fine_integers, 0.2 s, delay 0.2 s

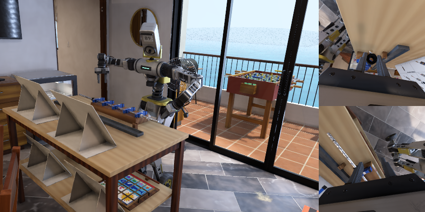R 300 -329 189, 0 0 -100, -97 25 0, 50. L 418 461 107, 3 -66 -75, 100 -1 5, 28. Base. Camera 1566 1362 610, -74 -61 -29, -65 76 5
30025,-32942,18878,19170,-24861,-54,5013,41754,46108,10693,18199,17567,-6274,2751,0,0,0

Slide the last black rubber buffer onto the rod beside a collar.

29992,-32953,18860,19168,-24857,-61,5013,41889,45957,11047,17533,17630,-7267,1754,-1,-1,1
